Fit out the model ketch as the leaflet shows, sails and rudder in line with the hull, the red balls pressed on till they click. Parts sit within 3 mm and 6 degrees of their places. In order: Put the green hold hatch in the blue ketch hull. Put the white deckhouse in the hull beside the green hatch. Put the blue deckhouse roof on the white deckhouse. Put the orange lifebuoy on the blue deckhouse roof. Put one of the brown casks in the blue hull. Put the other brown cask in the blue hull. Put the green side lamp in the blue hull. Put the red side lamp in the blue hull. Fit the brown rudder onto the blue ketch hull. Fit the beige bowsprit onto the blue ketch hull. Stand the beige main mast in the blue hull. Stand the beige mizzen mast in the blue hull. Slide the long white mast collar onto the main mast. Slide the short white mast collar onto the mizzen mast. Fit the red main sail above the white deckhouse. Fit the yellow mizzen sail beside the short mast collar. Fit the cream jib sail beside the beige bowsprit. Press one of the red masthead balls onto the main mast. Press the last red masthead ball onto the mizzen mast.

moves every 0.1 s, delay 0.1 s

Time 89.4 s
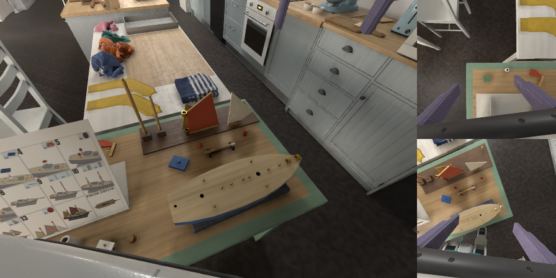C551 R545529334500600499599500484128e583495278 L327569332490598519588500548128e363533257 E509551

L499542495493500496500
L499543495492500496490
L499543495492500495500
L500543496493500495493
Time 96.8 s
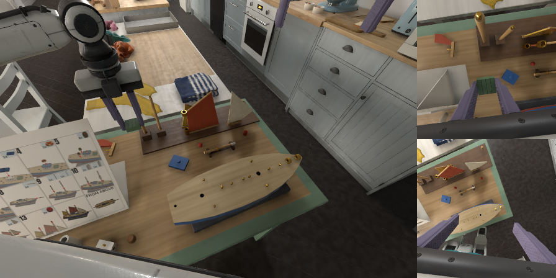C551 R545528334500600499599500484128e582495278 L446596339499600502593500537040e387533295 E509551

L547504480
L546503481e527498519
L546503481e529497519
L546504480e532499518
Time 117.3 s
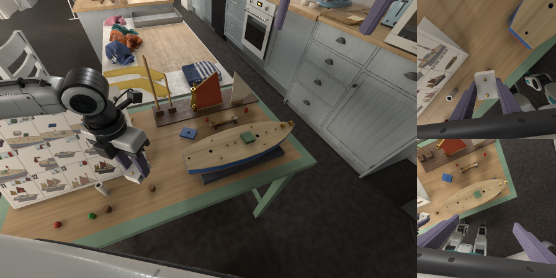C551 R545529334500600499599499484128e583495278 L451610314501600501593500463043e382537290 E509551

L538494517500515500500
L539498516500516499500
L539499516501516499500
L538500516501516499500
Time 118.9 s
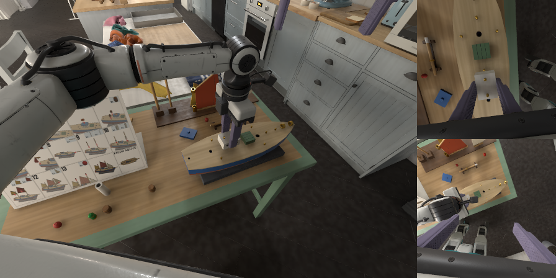C551 R545529334500600499599499484128e583495278 L516611340501600500537499407043e446539314 E509551

L502501502
hold
hold
hold
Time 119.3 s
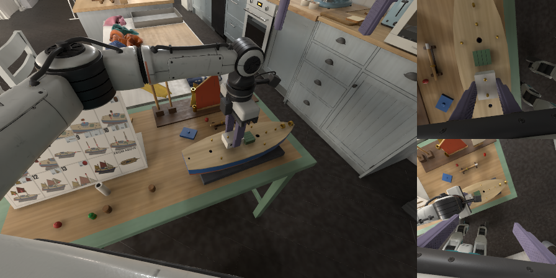C551 R545529334500600499599500484128e583495278 L518612341502600500537499407043e446539314 E509551

L500501500500499501500
L499502501
L499503501
L499503501
L499503501500499501500
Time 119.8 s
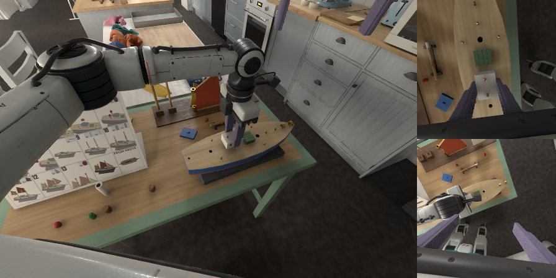C551 R545529334500600499599500484128e583495278 L518613341501600500537500407043e447540314 E509551

L500503501
L501503500
hold
L500503500
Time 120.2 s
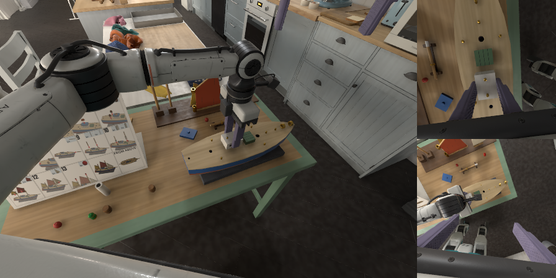C551 R545529334500600499599500484128e583495278 L518614342500600500538500408043e448540314 E509551

L500504500
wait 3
L499503500
L500502500
L500500500
L500499499
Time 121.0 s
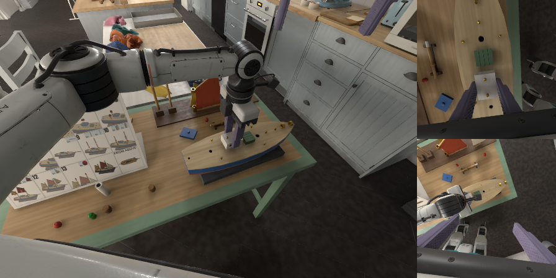C551 R545529334500600499599500484128e583495278 L517614342501600500538500408043e447540314 E509551

L500499498
L500498498
hold
hold
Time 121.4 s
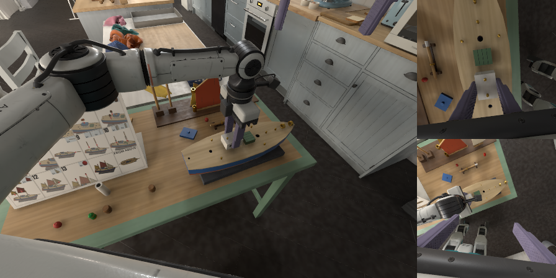C551 R545529334500600499599500484128e583495278 L517613341500600500538500408043e447540314 E509551

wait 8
L501500499
L501501499500501500500
L500502500
L500503500
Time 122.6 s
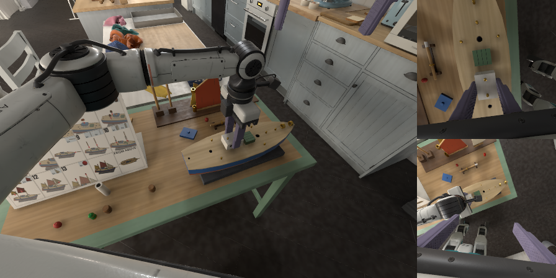C551 R545529334500600499599500484128e583495278 L518613341500600500537500407043e447540314 E509551

L500503500
L500502500
L500502500
hold
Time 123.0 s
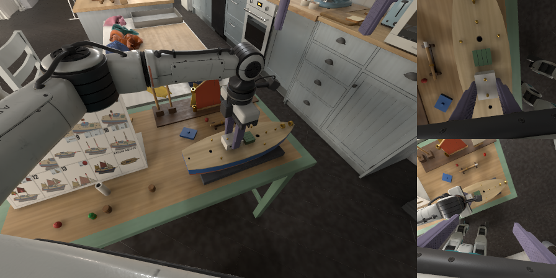C551 R545529334500600499599500484128e583495278 L518614341500600500537500407043e447541314 E509551

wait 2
L500500500
L500501500
L500502500
L500503499
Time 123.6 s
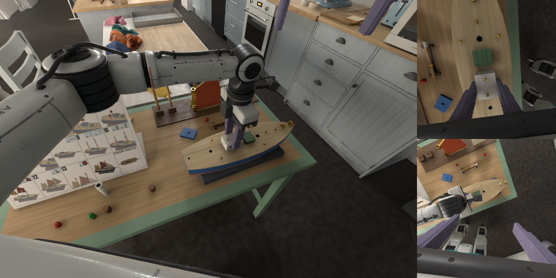C551 R545529334500600499599500484128e583495278 L518615341500600500537500407043e447541314 E509551

L500503499
L500503500
hold
L500502500
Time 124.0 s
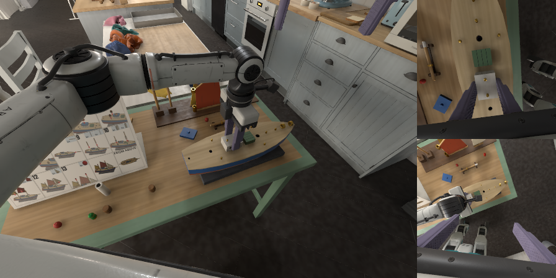C551 R545529334500600499599500484128e583495278 L518616341501600500537500407043e447542314 E509551

hold
hold
L500503500500500500517
hold
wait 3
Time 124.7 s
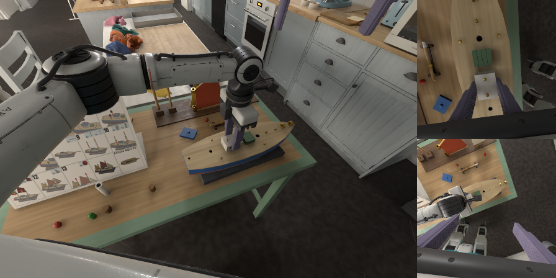C551 R545529334500600499599500484128e583495278 L518616341501600500537500407047e447542314 E509551

L500501500
hold
hold
hold
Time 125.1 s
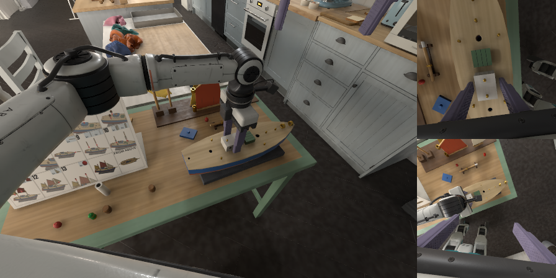C551 R545529334500600499599500484128e583495278 L518617341501600500537500407060e447542314 E509551

L500489501
L500478501
L496472503500497500500
L491473507500494500505e494484502
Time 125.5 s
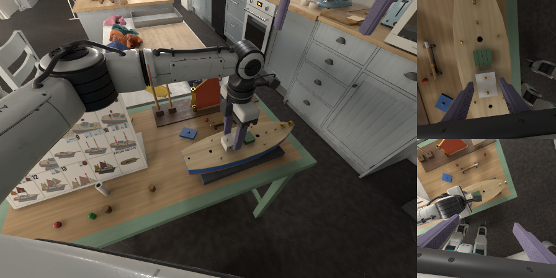C551 R545529334500600499599500484128e583495278 L517610341501600500538500407060e446538314 E509551

L484484514500489500500e489488501
L477496519500485500500
L474502521499483500500
L474503521500482500503
